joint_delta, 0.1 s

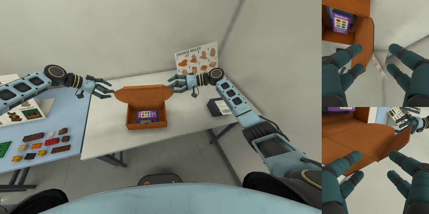R joints 39 33 -30 78 107 -69 -87, 571 -98 240, 17 92 -35, -24 39 89, 40, tips 19 -28 131, 19 28 131, -19 28 131, -19 -28 131. L joints 86 63 -98 82 130 -52 -154, 579 256 222, 30 -64 -71, 91 42 -1, 39, tips 19 28 131, 19 -28 131, -19 -28 131, -19 28 131. Torso joints 763. Base. Head -4 54. Camera 128 -4 654, 59 -4 -81, -7 -100 0

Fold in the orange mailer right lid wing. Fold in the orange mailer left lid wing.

R564495468456446441303501i500500500m500500500r500500500 L500500500500500500500501t500500500i500500500m500500500r500500500 B500500500
